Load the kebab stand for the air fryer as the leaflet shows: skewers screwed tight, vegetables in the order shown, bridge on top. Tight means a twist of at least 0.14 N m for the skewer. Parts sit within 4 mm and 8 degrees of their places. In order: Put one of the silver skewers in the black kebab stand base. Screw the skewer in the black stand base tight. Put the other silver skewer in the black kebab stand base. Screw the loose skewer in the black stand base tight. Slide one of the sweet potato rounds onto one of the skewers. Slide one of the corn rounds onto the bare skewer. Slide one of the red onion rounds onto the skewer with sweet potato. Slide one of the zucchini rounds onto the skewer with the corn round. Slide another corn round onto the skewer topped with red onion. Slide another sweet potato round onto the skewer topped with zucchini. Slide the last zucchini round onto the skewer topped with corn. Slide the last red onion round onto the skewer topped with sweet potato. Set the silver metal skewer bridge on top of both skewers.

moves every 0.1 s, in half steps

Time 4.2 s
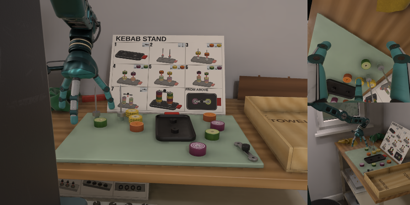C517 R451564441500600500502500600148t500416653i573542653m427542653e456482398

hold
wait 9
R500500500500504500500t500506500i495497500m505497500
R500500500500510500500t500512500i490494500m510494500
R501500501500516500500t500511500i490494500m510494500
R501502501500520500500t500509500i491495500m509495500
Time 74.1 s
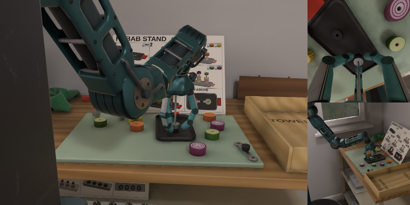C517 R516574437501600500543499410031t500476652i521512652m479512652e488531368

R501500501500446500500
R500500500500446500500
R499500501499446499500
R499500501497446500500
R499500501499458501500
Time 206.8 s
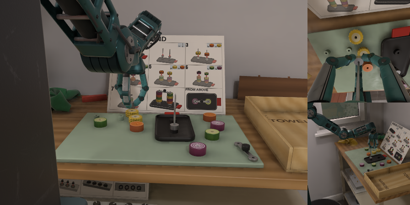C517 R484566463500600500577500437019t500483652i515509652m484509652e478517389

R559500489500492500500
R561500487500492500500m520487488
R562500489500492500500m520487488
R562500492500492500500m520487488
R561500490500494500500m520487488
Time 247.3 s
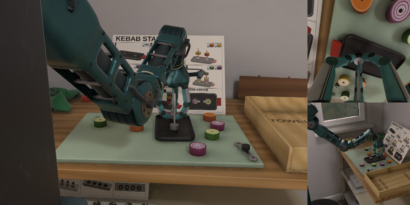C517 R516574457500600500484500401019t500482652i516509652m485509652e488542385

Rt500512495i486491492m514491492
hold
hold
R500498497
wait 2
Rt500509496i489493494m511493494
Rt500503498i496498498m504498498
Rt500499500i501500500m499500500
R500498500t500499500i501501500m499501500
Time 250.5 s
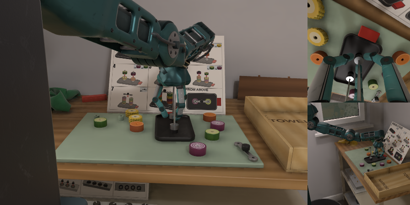C517 R516573457500600500599500484029t500477653i520512652m480511652e501515397

Rt500505500i496498500m504498500
Rt500505500
Rt500505500i496498500m504498500
Rt500500499i501500500m504498500
Rt500504498i495497498m504498498
Rt500511495i487492493m512493493
Rt500514494i484490491m514492491
Rm514492492
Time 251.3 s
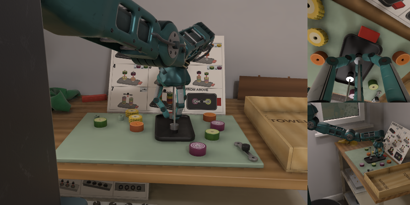C517 R516573458500600500599500484019t500482652i516509652m485509652e500515397

hold
hold
R500498500500522500500
R500498500500544500500
R499498499500554500500
R499500499500556500500
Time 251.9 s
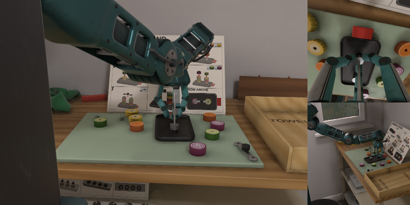C517 R516573458500600500590500456019t500482652i516509652m485509652e499524393

R500500500500556500500
R500498500500554500500
R500500500500554500500
R500500500500556500500i486491492
R500498500501556499500
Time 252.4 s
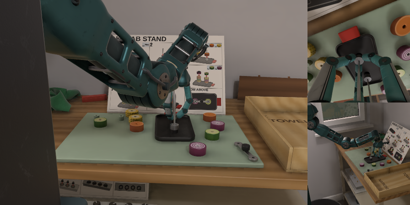C517 R516573458499600500558500419019t500482652i516509652m485509652e496534388

R500498500501554499500
R500498500499554499500
R500498500499554499500
R500498500500556500500
R501498499500556500500
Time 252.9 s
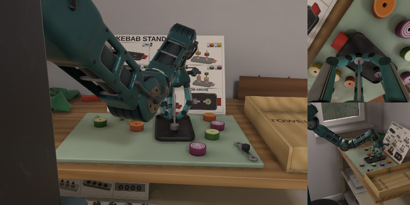C517 R516573458499600500513500401019t500482652i516509652m485509652e491540386

R501498499500554500500
R501498499500550500500
R501498499501532499500
R500498500500514497500
hold
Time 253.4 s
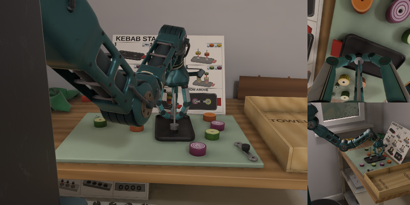C517 R515573458500600500483500401019t500482652i516509652m485509652e487543385

hold
R501498499t500509496i489493495m510494495
Rt500503499i496498499m504498499
Rt500499500i501500500m499500500
Rt500499500i501501500
Rt500498499i502501499m499501499
Rt500498499m498501499
Rt500498500
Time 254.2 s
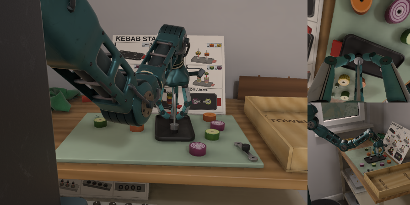C517 R516573457500600500483500401026t500479652i519511652m482511652e487542385

hold
Rt500499500
Rt500499500i501500501m499501501
R500500500499494501500
R500502500499470501500
R500500500500444500500
R500502500500430500500
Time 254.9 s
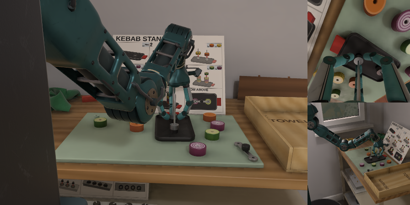C517 R516573457500600500510500400029t500477652i520511652m480511652e489541385

R500500500501428501500
R500500500501428501500
R500500500500426500500
R501500501500426500500
R501500501499426501500
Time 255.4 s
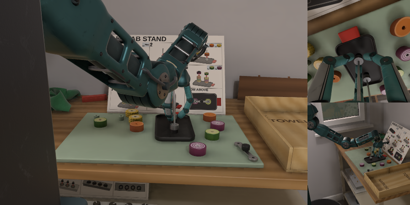C517 R516574458500600500568500427029t500477652i520511652m480511652e495534388

R500500500499426501500
R500498500500428500500
R500498500501428501500
R501498501500432500500
R500498500500456500500
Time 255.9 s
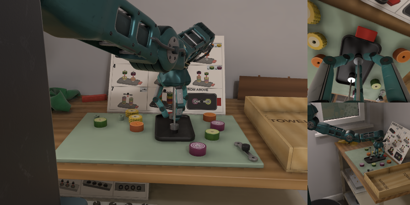C517 R516573458500600500598500480029t500477652i520511652m480511652e500518396

R500500500500482500500
hold
hold
Rt500502500i498499500m502499500
Rt500505500i496497500m504498500
Rm504498500
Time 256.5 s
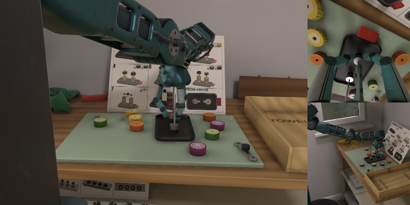C517 R516573458500600500599500483025t500479652i518510653m482511652e501514397

Rt500499500i495497500m504497500
Rt500499500i498499500m501500500
Rt500507497i492495496m508495496
Rt500515494i484491491m516491491
Rt500519491i478488486m522487486
Rm521488487
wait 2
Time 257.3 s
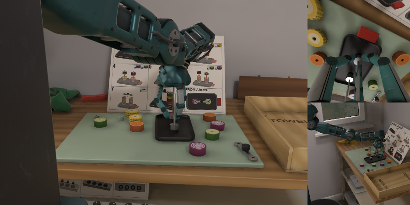C517 R516574458500600500599500483019t500482652i515508652m485509652e501514397

R500498500500520500500
R499498499500542500500
R499498499500554500500
R500498500500556500500
R500498500500556500500
